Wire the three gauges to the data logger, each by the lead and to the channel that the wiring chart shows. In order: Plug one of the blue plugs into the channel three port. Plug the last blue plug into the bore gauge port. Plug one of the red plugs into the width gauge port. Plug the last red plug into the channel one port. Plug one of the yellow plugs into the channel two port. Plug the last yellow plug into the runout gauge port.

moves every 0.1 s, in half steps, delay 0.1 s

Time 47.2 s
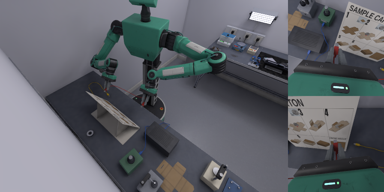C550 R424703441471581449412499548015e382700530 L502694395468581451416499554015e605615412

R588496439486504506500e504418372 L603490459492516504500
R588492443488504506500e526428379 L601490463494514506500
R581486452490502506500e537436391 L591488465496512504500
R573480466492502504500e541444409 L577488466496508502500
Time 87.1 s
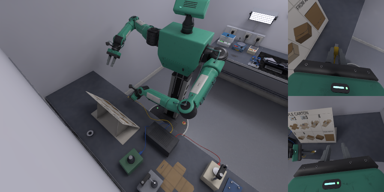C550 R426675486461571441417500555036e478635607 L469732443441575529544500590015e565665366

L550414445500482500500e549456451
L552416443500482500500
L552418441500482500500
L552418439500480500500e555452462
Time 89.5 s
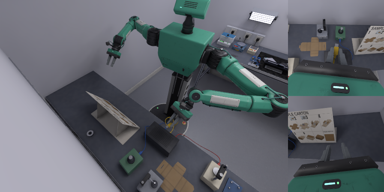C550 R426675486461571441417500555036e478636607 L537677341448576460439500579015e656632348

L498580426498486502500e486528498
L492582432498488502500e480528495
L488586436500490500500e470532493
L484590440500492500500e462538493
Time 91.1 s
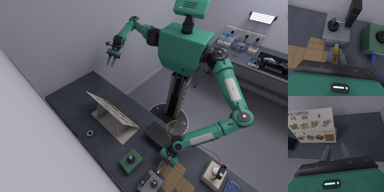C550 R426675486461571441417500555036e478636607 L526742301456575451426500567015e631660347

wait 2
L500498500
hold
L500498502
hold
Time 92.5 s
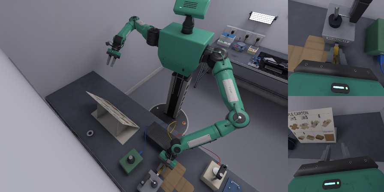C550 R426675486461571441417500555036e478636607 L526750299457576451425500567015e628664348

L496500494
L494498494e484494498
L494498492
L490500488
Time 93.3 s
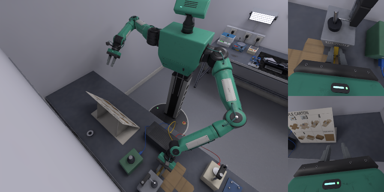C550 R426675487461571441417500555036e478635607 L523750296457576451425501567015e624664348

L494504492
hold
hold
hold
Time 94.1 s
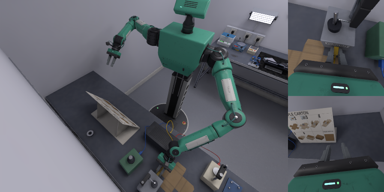C550 R426675487461571441417500555036e478635607 L523750296457576451425501567015e623664348

L504502504
hold
hold
hold
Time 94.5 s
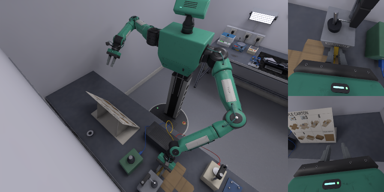C550 R426675487461571441417500555036e478635607 L523750296457575451425501567015e624664348

hold
L504502504502500498521
hold
hold
hold
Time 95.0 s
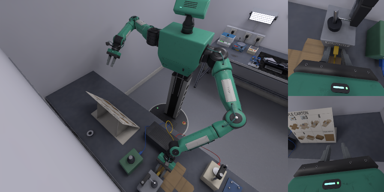C550 R426675486461571441417500555036e478635607 L523750296457576451425501567036e624664348

hold
hold
L510474508
L519448519
L527426525e544460489
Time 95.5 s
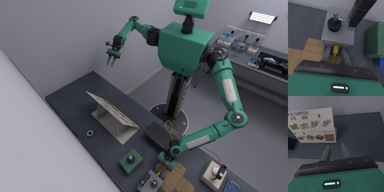C550 R426675486461571441417500555036e478635607 L525747298457576451425501567036e625663348

L529416527498502500500e548452489
L531412527e552454494
R502498500 L533410527500504500500e556456498
L537410527500506502500e558450500
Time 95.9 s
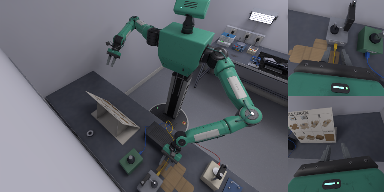C550 R426675487461571441417500555036e478635607 L531729304457576451426501567036e636654346

L541412527498508504500
L545414529498508504500
L545418529498508502500
L539426525498508502500
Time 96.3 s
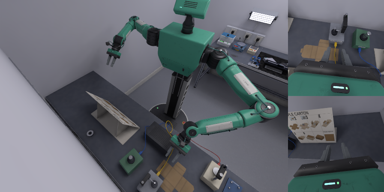C550 R426675486461571441417500555036e478635607 L539710310452574453430500571036e651644348

L531436521498506502500
L525448519e534474511
L520460515e522476507
L512478508
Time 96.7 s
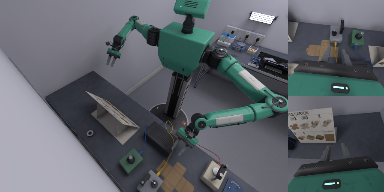C550 R426675486461571441417500555036e478635607 L545697315450573453432500573036e661638351

hold
hold
hold
hold
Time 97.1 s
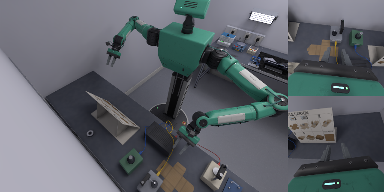C550 R426675486461571441417500555036e478635607 L546696315450573453432500573036e663636351

hold
hold
hold
hold
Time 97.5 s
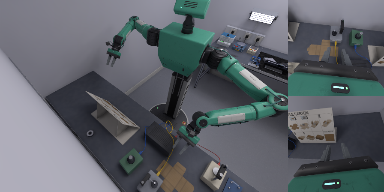C550 R426675486461571441417500555036e478635607 L546696315450573453432500573036e663636351

hold
hold
hold
hold
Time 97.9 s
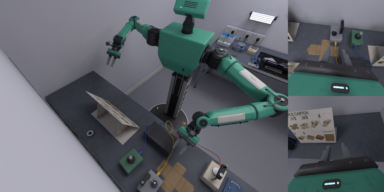C550 R426675486461571441417500555036e478635607 L546696315450573453432500573036e663636351

done
